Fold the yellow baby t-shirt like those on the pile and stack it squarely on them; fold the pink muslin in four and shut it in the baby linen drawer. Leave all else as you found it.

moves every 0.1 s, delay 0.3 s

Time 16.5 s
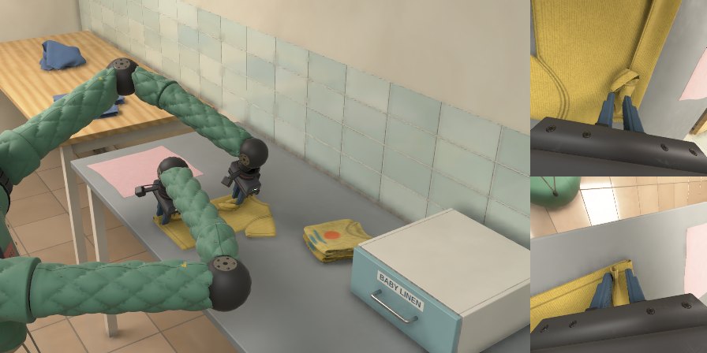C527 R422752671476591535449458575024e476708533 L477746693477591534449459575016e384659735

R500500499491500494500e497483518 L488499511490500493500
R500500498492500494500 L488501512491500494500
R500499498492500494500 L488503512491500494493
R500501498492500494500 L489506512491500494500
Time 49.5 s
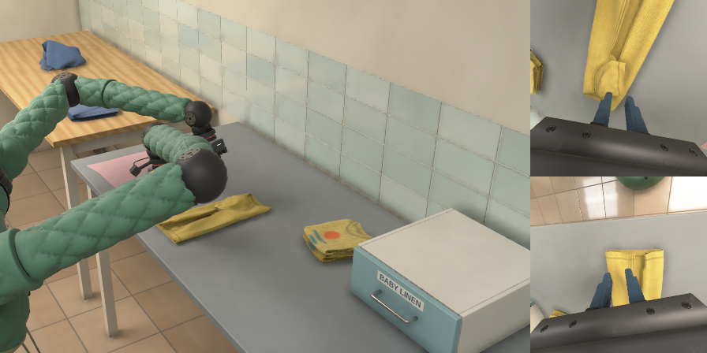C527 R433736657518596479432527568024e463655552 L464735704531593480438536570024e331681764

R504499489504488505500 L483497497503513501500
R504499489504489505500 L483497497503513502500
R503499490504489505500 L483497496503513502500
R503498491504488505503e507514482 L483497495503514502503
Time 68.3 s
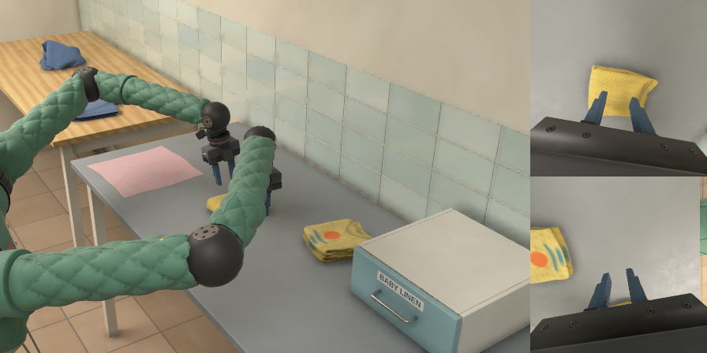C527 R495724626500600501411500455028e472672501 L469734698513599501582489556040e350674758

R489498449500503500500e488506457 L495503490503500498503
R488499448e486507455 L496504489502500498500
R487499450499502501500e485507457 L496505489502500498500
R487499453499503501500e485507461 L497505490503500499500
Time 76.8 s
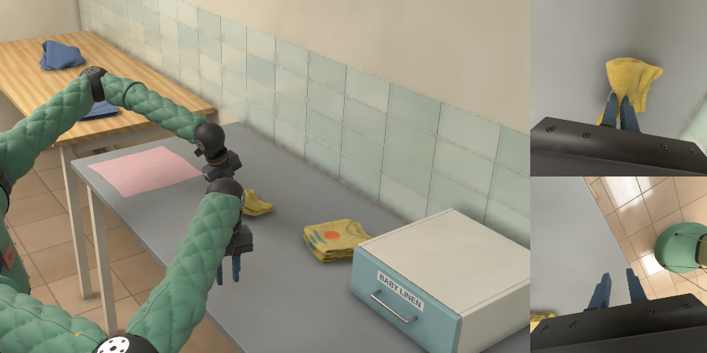C527 R479724555501600500405501467028e445679433 L475739690527595518579468553008e358673755

L510481507499500502500
L510481508499500502500e511493493
L511481507498500503500
L511481507498500503500
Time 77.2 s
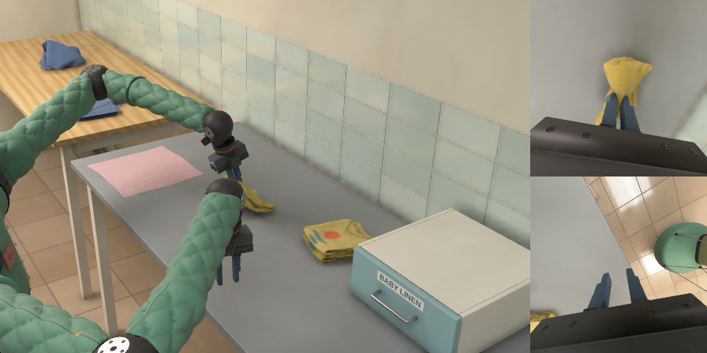C527 R479724555501600500405501467028e445679433 L479732693523596516580472554008e360671753

L511482508498500504500
L511484509497500505500
L511484510496500505500
L512485510496500505500
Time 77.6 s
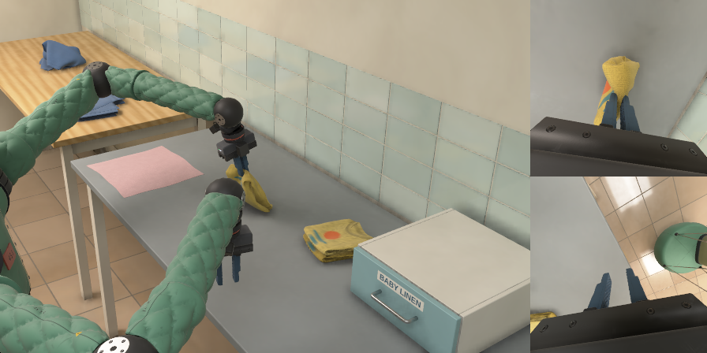C527 R479724555501600500405501467028e445679433 L484725697519597513581477554008e362668751

L511484509497500505500
L511485507497500505500
L510485506497500504500e519496488
L508485505497499504500e517495488
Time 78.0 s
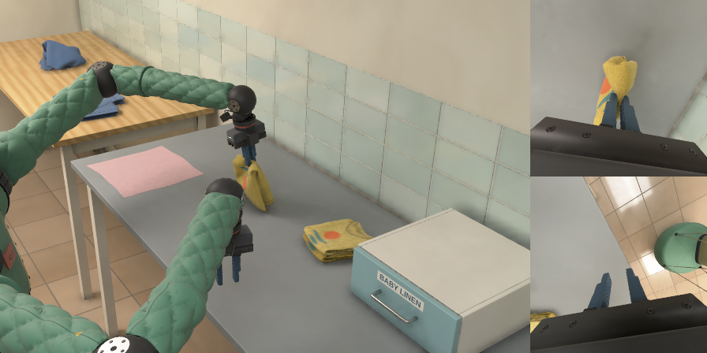C527 R479724555501600500405501467028e445679433 L489719701511599507582487555008e366667749

L507484503498499504500
L506485502498499503500
L506486502499498502500
L505487501499498502500
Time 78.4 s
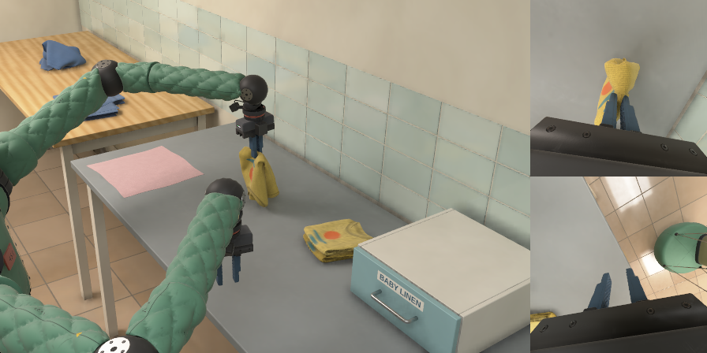C527 R479724555501600500405501467028e445679433 L494713703505600503583494556008e371665746

L503487500499499502500
L502489500499499501500
L501493500
hold
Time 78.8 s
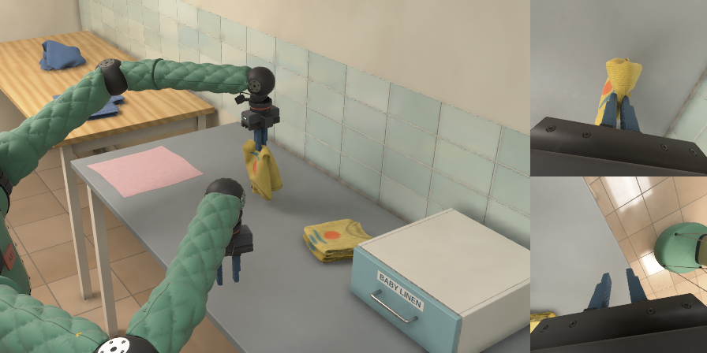C527 R479724555501600500405501467028e445679433 L497708704501600501582499558008e375663743

L499498500
hold
hold
hold
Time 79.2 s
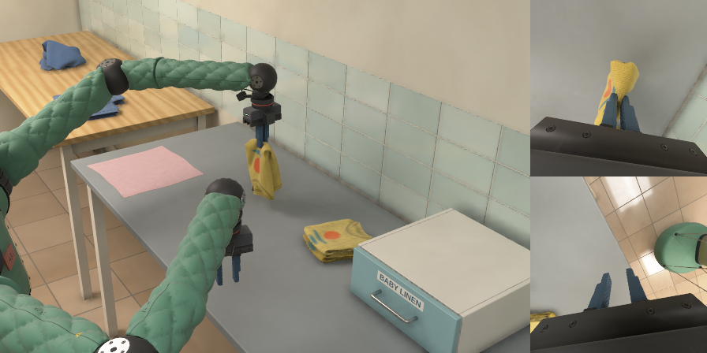C527 R479724555501600500405501467028e445679433 L497706704500600501581499558008e376662742

hold
hold
hold
hold
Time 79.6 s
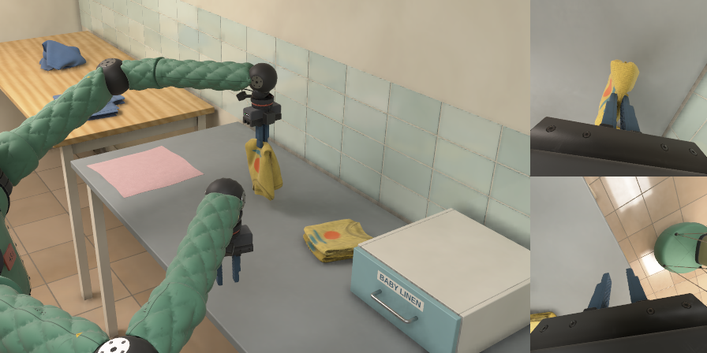C527 R479724555501600500405501467028e445679433 L497706704500600501581499558008e376662742

hold
hold
hold
hold
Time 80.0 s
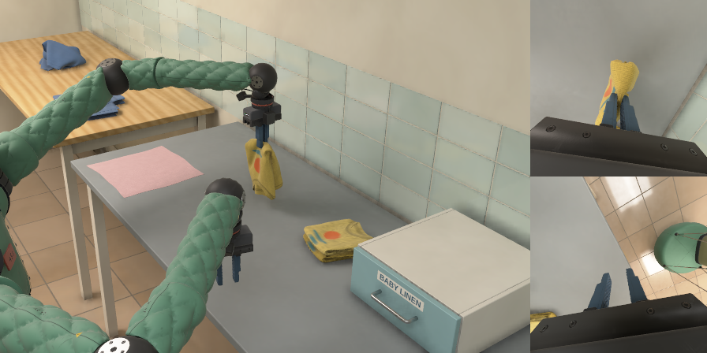C527 R479724555501600500405501467028e445679433 L497706704500600501581499558008e376662742

hold
hold
hold
hold
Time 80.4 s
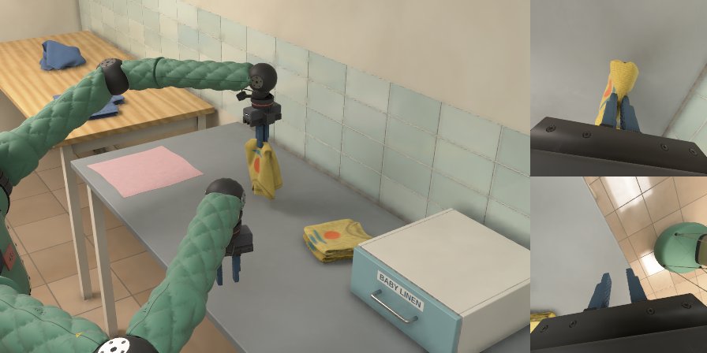C527 R479724555501600500405501467028e445679433 L497706704500600501581499558008e376662742

hold
hold
hold
L499498500499499500500
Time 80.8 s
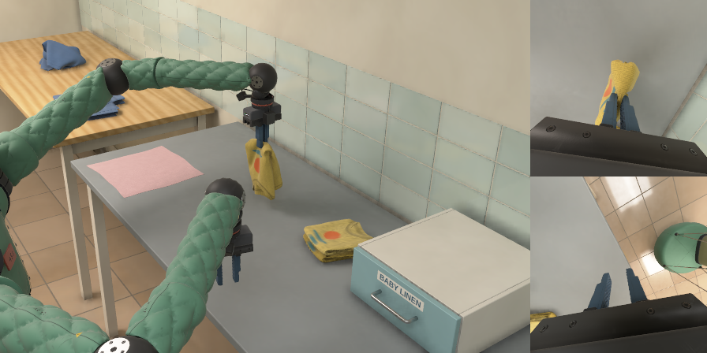C527 R479724555501600500405501467028e445679433 L497706704500600501581499558008e376662742

L500498499499497500500
L502497498500494500500
L503497496500492500500
L504496495500491500500e512497491
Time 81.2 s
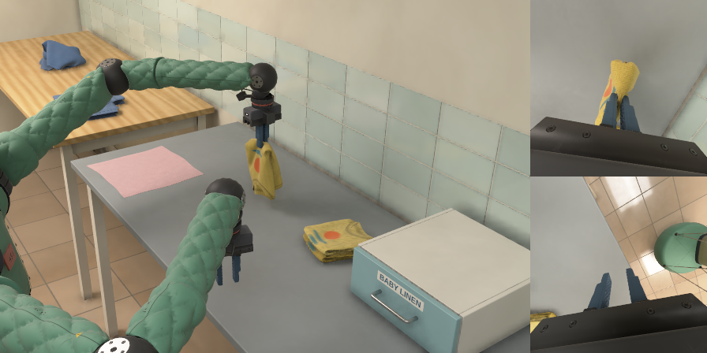C527 R479724555501600500405501467028e445679433 L497706704500600500580500559008e376662742

L504496495500491500500
L505495495500490500500
L505496495500489500500
L506496495500489500500
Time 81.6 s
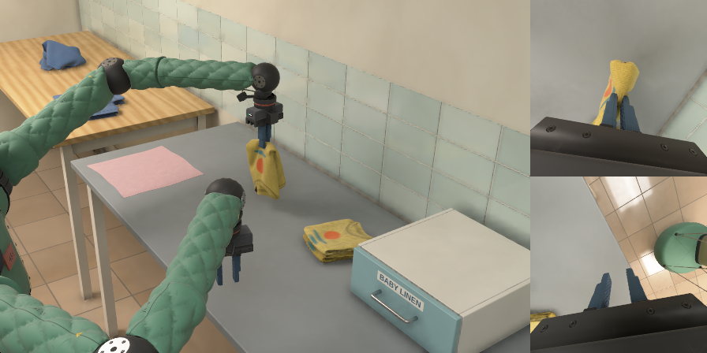C527 R479724555501600500405501467028e445679433 L499705702500600500573500568008e378661740

L506496494500489500500
L506496493500488500500
L507496493500487500500
L508496493500486500500e516498487
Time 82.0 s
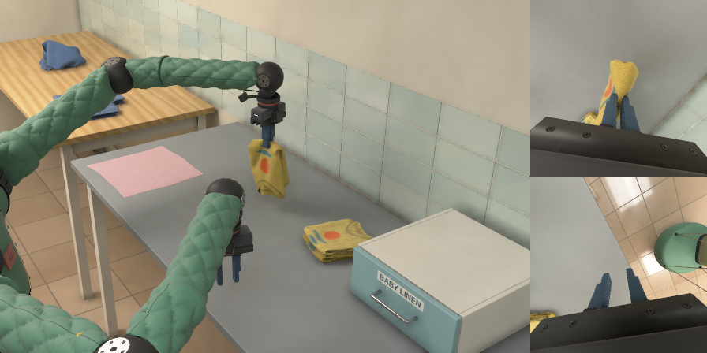C527 R479724555501600500405501467028e445679433 L502704700500600500562500579008e380660738

L508496492500486500500e516497486
L508495492500486500500e516498486
L509495492499486499500e517500486
L510496492499486499500
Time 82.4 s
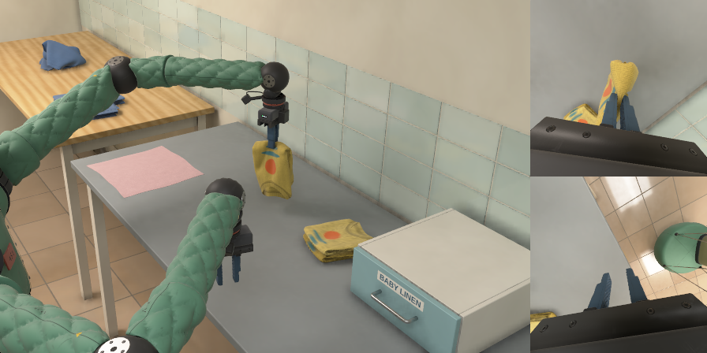C527 R479724555501600500405501467028e445679433 L506703697499600500546500589007e384658734

L510497492500485500500
L511497491500485500500
L512497490500484500500
L512497491500484499500
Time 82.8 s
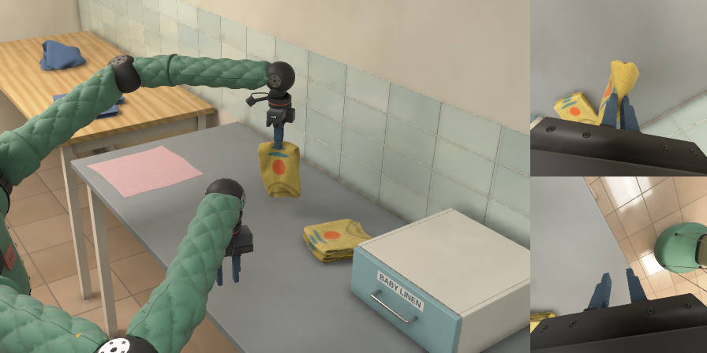C527 R479724554501600500405501467028e445679433 L510702693500600500526500596007e388656730

L512497490500483499500e518500483
L512497490499483498500e518500483
L513497489499483498500e520500481
L514498488500483498500
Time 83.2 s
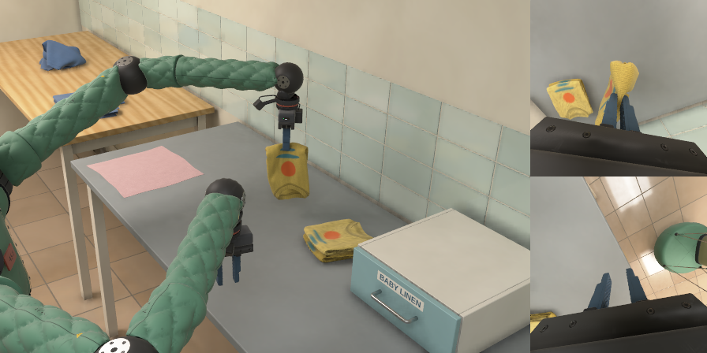C527 R479724554501600500405501467028e445679433 L516701689500600500503500600007e393655725

L516498488500482498500
L516499487499482498500
L516498488499482498500
L516497487500482498500
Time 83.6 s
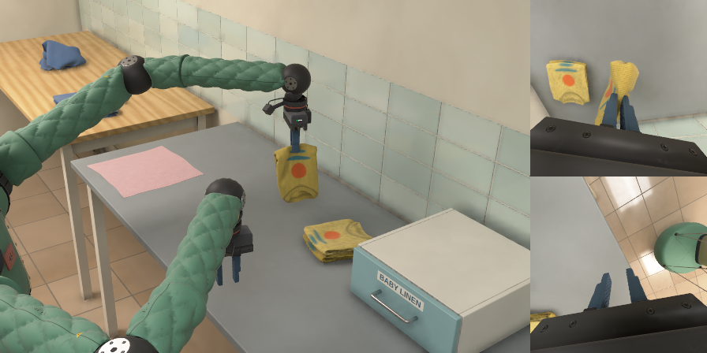C527 R479724554501600500405501467028e445679433 L522700684502600500478501597007e398653720

R499498501 L517497487500481498500e521502474
L517498486499482497500e521501474
L518497486499482497500e522504473
L517497487500482498500
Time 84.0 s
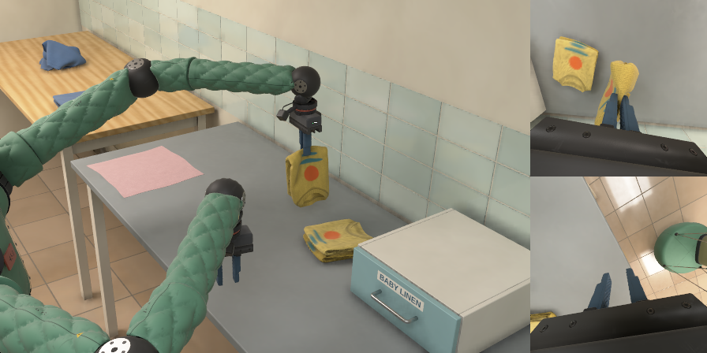C527 R479724554501600500405501467028e445679433 L530700678505600500453502588007e404653713

L517498487500482498500
L516499488499482498500
L516499489499482498500
L515498489500482497500
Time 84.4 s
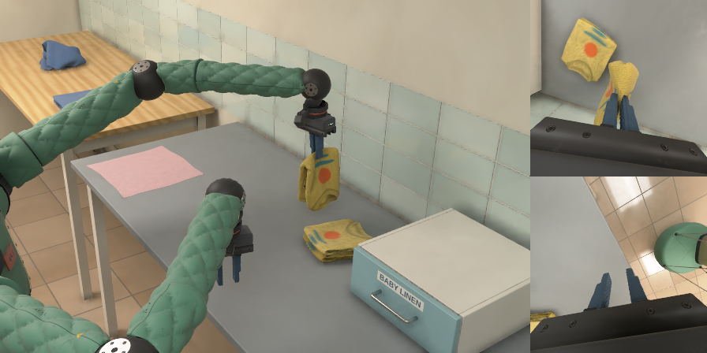C527 R479724554501600500405501467028e445679433 L538700672507600501431504573006e409652704

L514498489499484496500e519507475
L514499489498484496500e516507476
L513499491498485495500
L513500490499485495500
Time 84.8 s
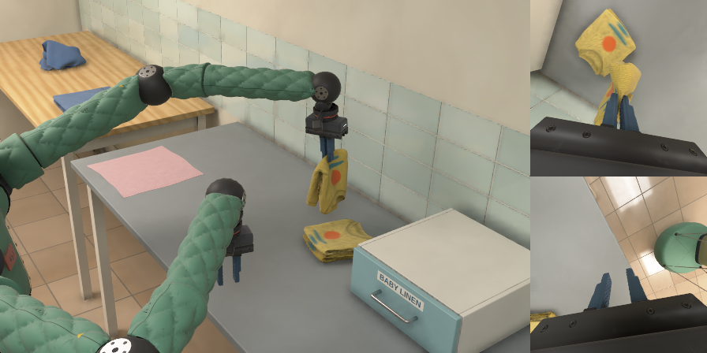C527 R479724555501600500405501467028e445679433 L546700667510599503415507552006e415653696

L513499491499485495500
L513499491498485495500
L512499491498486495500
L512499492498487495500
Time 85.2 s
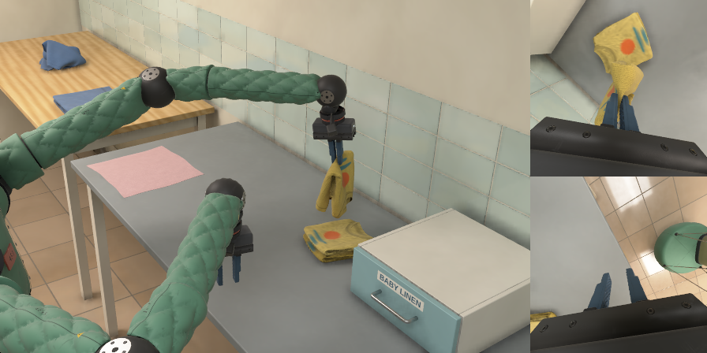C527 R479724554501600500405501467028e445679433 L552700663516599503406514532006e418653691

L511500492498487495500
L510500493499487495500e514508477
L510500493499487495500
L510498492499488496500
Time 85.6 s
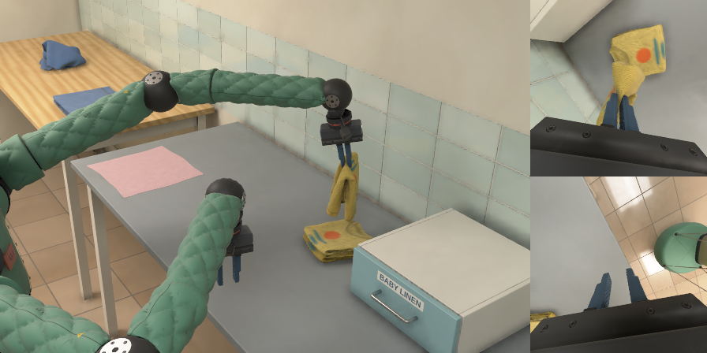C527 R479724554501600500405501467028e445679433 L558701659521598504403521512006e421654686

L509500493498489496500
L508500495498489496500
L508500495499490496500
L507500494499490497500
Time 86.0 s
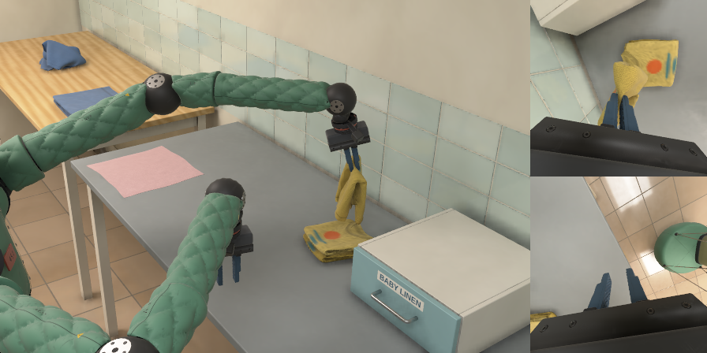C527 R479724554501600500405501467028e445679433 L563701655526596507404526493006e423654680

L506500495499491497500
L506500496499491497500
L506500496499492497500
L505499496499493497500
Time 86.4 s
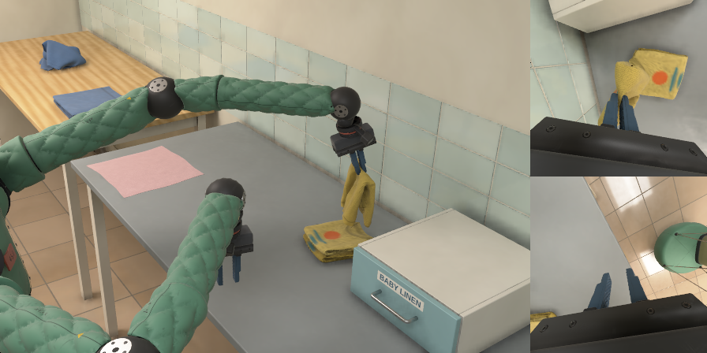C527 R479724554501600500405501467028e445679433 L567702653529595509407530478006e426655676

L502499499500496498500
L499499500500498499500
hold
hold
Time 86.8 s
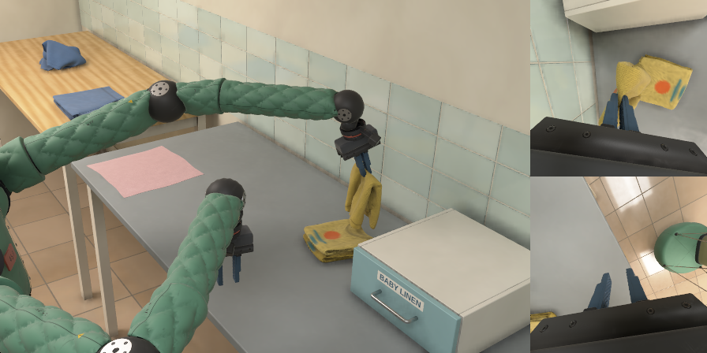C527 R479724554501600500405501467028e445679433 L570702651532594511411534468006e427656672

hold
hold
hold
hold
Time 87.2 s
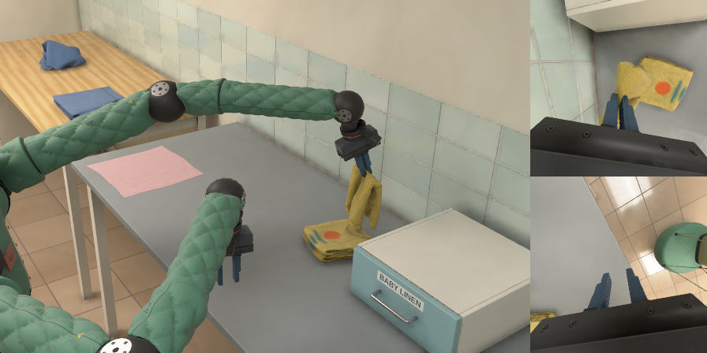C527 R479724555501600500405501467028e445679433 L570703651532594511412534467006e427656672

hold
hold
hold
hold
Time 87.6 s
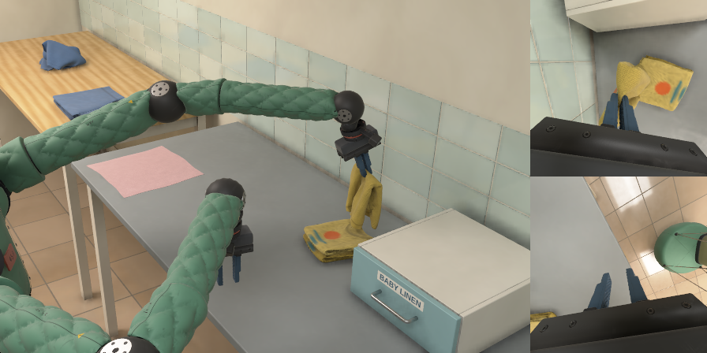C527 R479724554501600500405501467028e445679433 L570703651532594511412534468006e427656672

hold
hold
hold
hold
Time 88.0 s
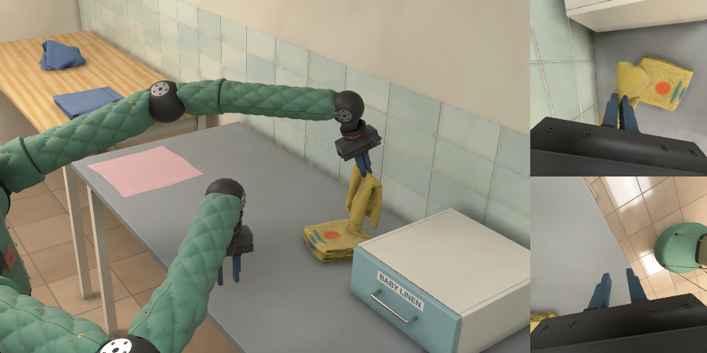C527 R479724554501600500405501467028e445679433 L570703651532594511412534468006e427656672

hold
hold
hold
hold
hold
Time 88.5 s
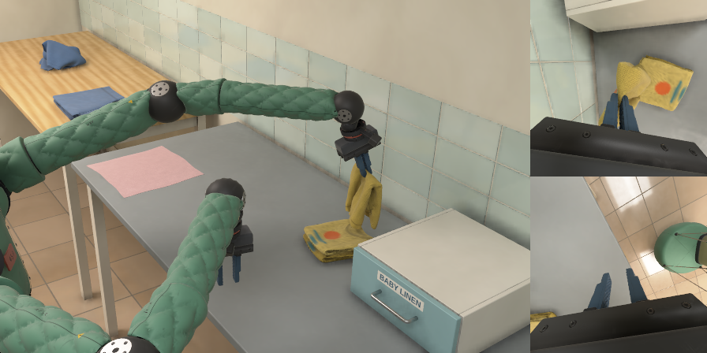C527 R479724554501600500405501467028e445679433 L570703651532594511412534468006e427656672

hold
L502498502501500499500
L506499504501500497500
L509501504501500496500
L510501505502500495500e511515481
L510502504502500495500
L509501504502500495500
L508504505502500495500
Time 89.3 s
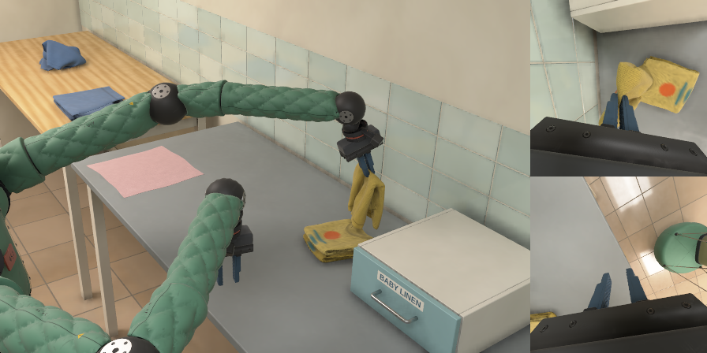C527 R479724554501600500405501467028e445679433 L573703652535593512413537468005e428658670

L508506505502501494500
L506509504501500495500
L505512504501500496500
L504516502501500496500
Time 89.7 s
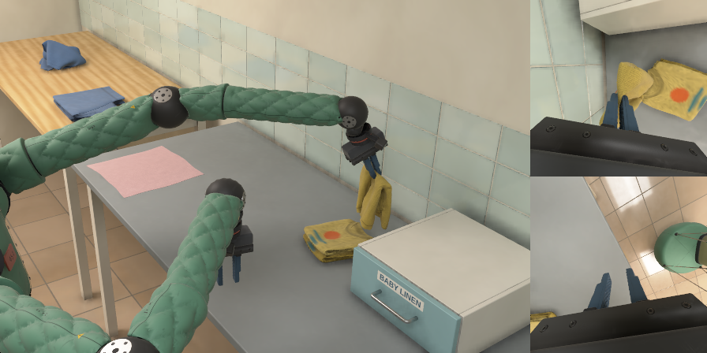C527 R479724554501600500405501467028e445679433 L578705654541590515415543469005e430659668

L502517502501500496500
L499512501501500497500
L496504500501500498500
L489499497501500498500e500500499
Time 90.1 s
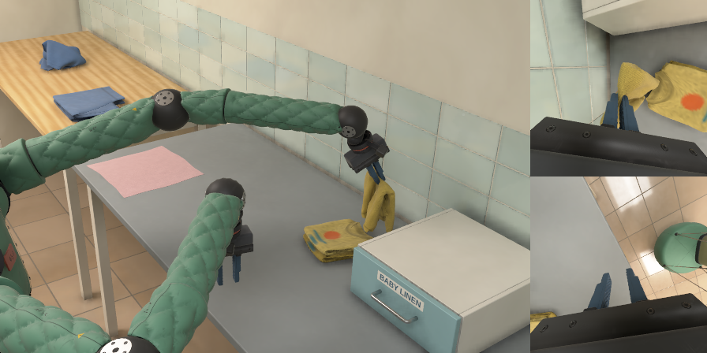C527 R479724554501600500405501467028e445679433 L581711655546587516418549470005e430662670

L482497495e496493505
L477497494500500498500e494491510
L475498492500500498500e493491511
L476500493
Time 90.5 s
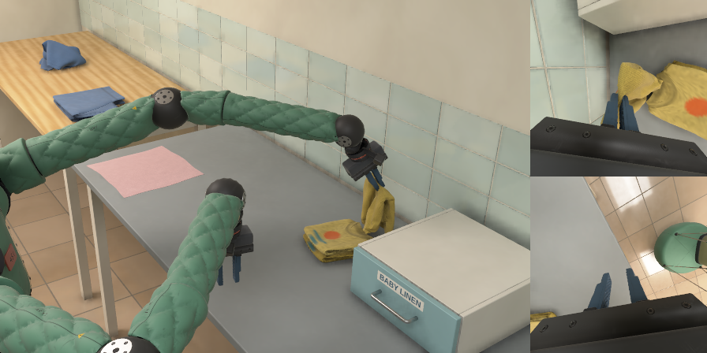C527 R479724555501600500405501467028e445679433 L580715655549585518420552471005e428660674

L478500493500500498500
L479502494501500498500
L479503493501500497500
L480505494501500497500
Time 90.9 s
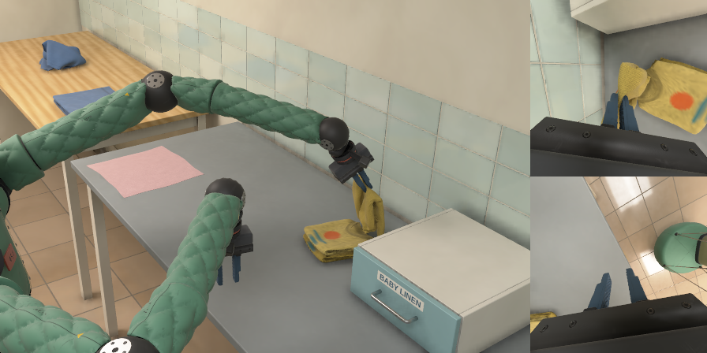C527 R479724555501600500405501467028e445679433 L571715651551584518421555472005e422651681

L480506495501500497500
L481507494501500498500e499509510
L482507495501500497500
L483510496
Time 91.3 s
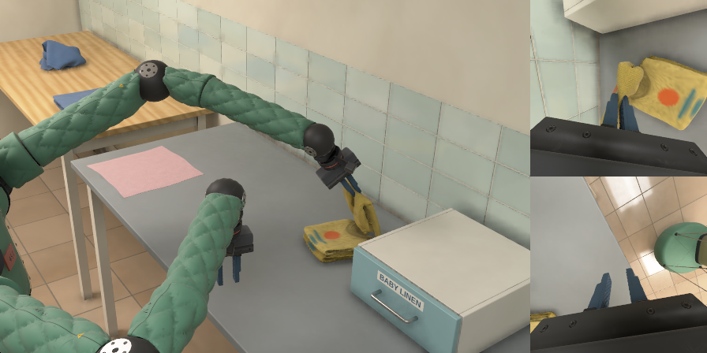C527 R479724554501600500405501467028e445679433 L563717648555581520424558472005e417646686

L484510495500500497500e502511508
L484510495501500497500e504520512
L485512496e505525514
L486513496501500498500e505526513
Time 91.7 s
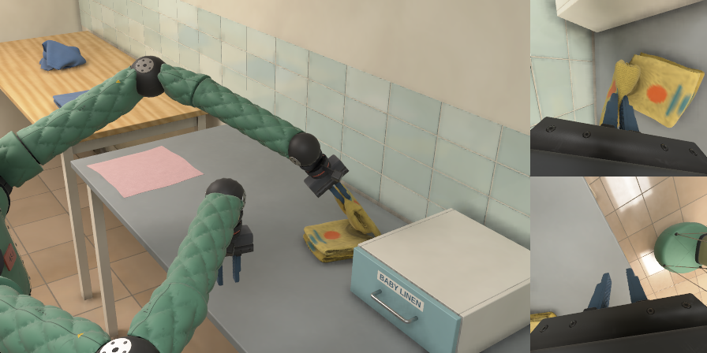C527 R479724555501600500405501467028e445679433 L556721646558579521426561474005e414645691

L487512497500500497500e504520510
L487512496500500497500e505522509
L488511496501500498500e505524509
L488512497501500498500e506523507
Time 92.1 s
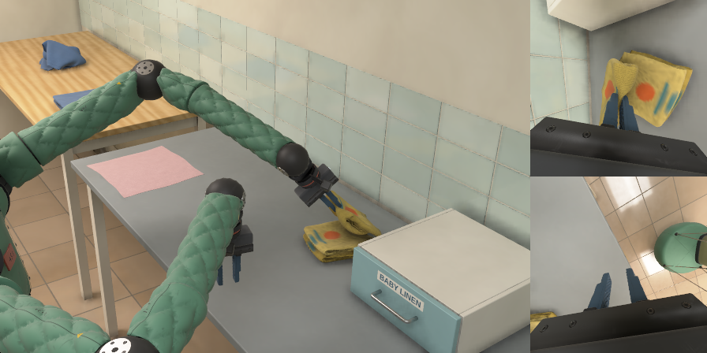C527 R479724555501600500405501467028e445679433 L550726644560577522428564474005e413650698

L489512497e505523507
L490511498501500498500e506528508
L491511498e506532509
L491510498500500498490e506531508
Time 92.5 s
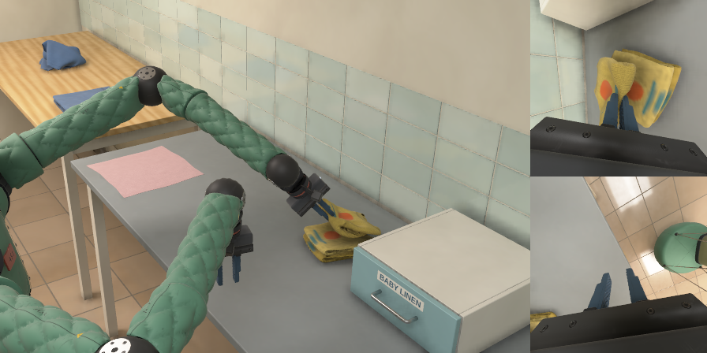C527 R479724554501600500405501467028e445679433 L545732642563574522430567475005e412657704

L492510498500500498500e505529507
L492510498e506530505
L493509498501500498500e505530505
L494508499e505530504
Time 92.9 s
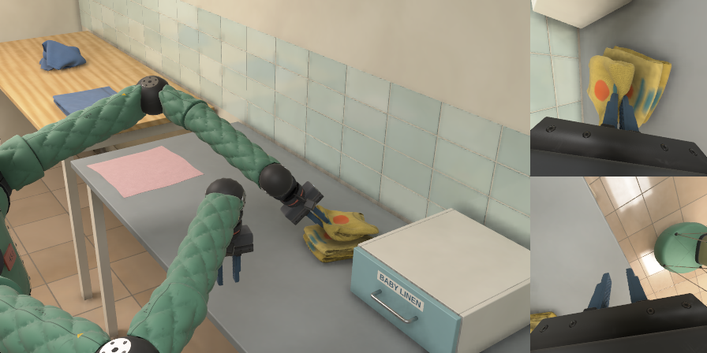C527 R479724555501600500405501467028e445679433 L542737641565573523431569476005e412666709

L495506500e504526503
L496503500500500499500e504517500
Le504511498
hold
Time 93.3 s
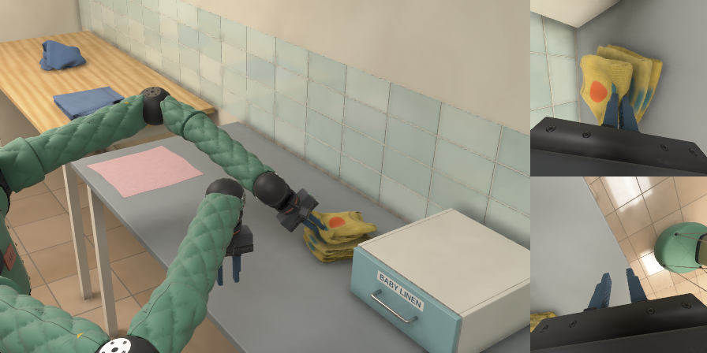C527 R479724554501600500405501467028e445679433 L539741640566571524433570476005e413677713

hold
hold
hold
L499499501
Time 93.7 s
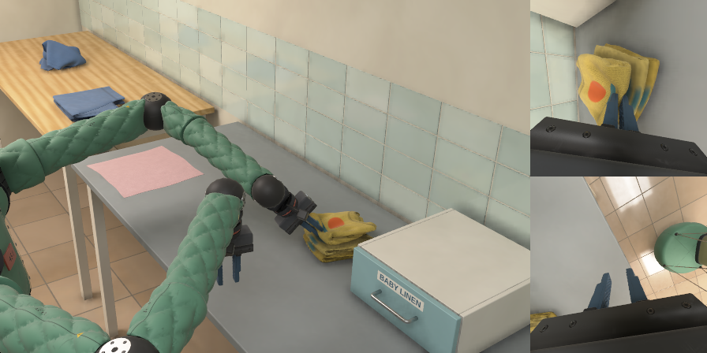C527 R479724554501600500405501467028e445679433 L539742640567571524433571476005e413680714

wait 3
L498499500
L497499498499500501500e504513498
L496499497e505518498
L495500497500499501500e505520498
L495499497500500501500e505520498
L496500496499500501500e505518497
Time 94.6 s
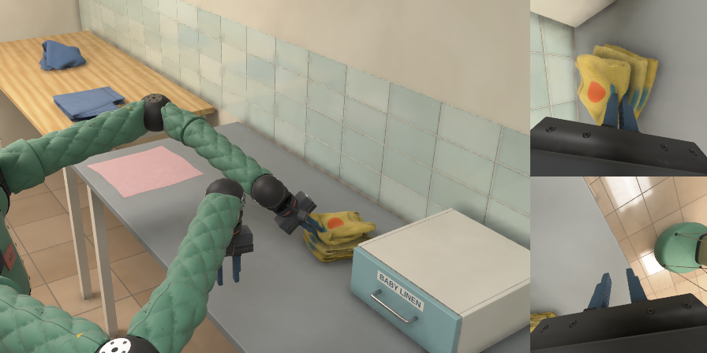C527 R479724554501600500405501467028e445679433 L538743639566572523433570476005e413681714

L496500497499500501500e505518497
L496500497e505516496
Le504513497
hold
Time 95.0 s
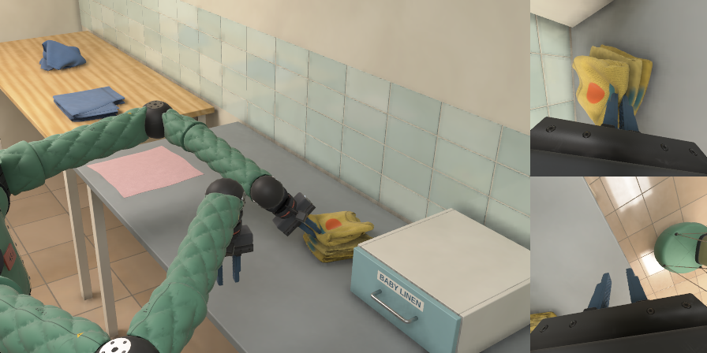C527 R479724555501600500405501467028e445679433 L537743637565573523432569475005e413687715

hold
hold
hold
L499497500500500501510e504507495
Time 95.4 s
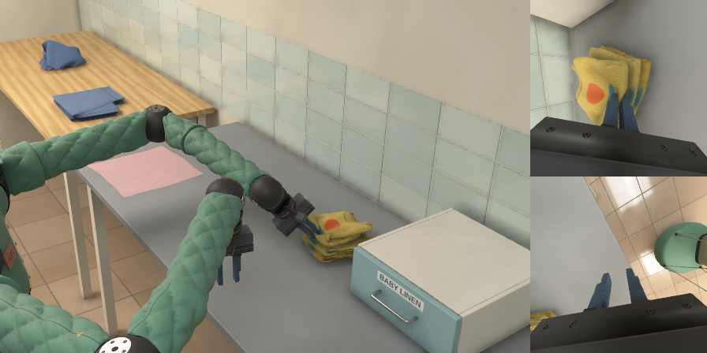C527 R479724555501600500405501467028e445679433 L536743637564573523431568475005e413691715

L499496500500499501521e504514496
L499495500e503516498
L499494501500500500517e502514499
L498494501e504514496
L498495500e502516498
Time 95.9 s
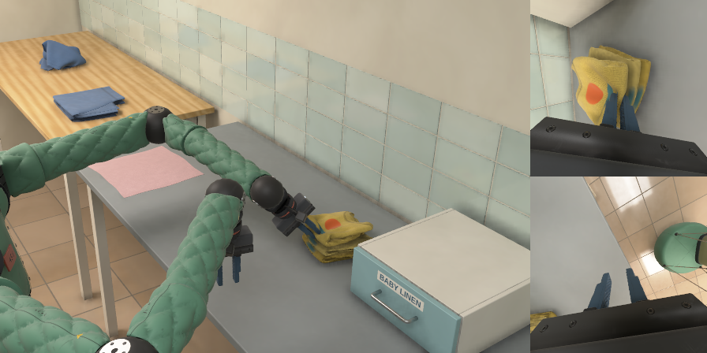C527 R479724554501600500405501467028e445679433 L536743637564573523431568475017e414693715

L497492499499500500500e503515497
L493491499499500502500e502512498
L489489497499500503500
L487484496499500504500
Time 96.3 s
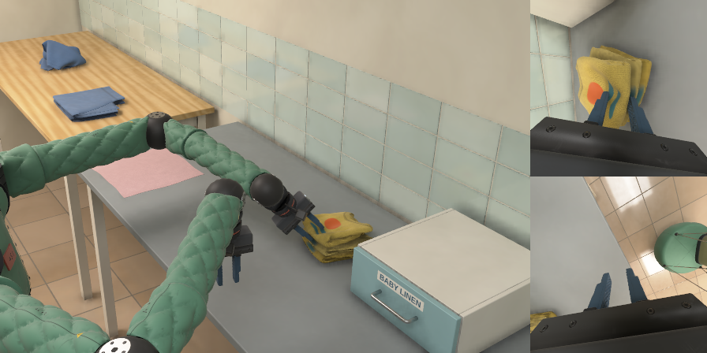C527 R479724554501600500405501467028e445679433 L536741637564574523431568475034e414697716

L486480496500503507500
L485478498501506510500
L488474501503509511500e501484497
L491470505504511511500e501481496
